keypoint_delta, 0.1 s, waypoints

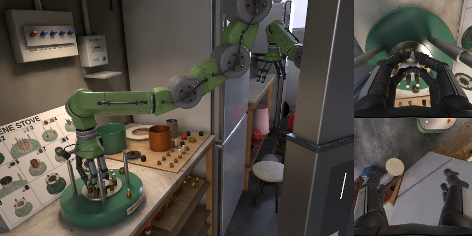R 502 272 1383, 0 100 0, -91 0 -41, 126, tips 18 -74 147, 18 74 147, -18 74 147, -18 -74 147. L -288 447 715, -1 100 -1, -80 0 60, 3, tips 18 8 146, 18 -11 146, -18 -5 145, -18 5 145. Base. Camera 542, -1 33 95, 100 4 0

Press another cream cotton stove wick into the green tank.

R497500500500500500500500500 L499511498509501501502501506t500477487i501535478m500529481r500471481 B500500500
